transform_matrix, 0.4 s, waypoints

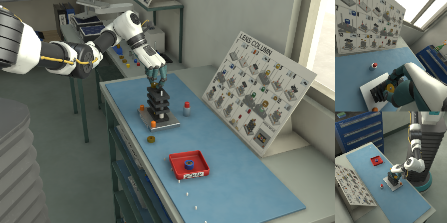R 592 -301 1009, 0 -1 -100, -32 -95 1, 17, tips 18 30 124, 24 59 125, 6 64 126, -10 43 56, -22 42 51. Base. Camera -526 -709 1593, 82 27 -51, 31 -95 1
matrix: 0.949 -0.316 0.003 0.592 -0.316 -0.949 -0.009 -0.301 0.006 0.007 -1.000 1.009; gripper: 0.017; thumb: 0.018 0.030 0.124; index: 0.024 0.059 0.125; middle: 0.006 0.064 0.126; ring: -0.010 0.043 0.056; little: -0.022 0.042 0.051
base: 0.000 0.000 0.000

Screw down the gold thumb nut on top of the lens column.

matrix: 1.000 0.010 0.001 0.588 0.010 -1.000 0.001 -0.299 0.001 -0.001 -1.000 1.009; gripper: 0.029; thumb: 0.015 0.022 0.124; index: 0.024 0.068 0.126; middle: 0.006 0.071 0.126; ring: -0.010 0.041 0.057; little: -0.021 0.041 0.051
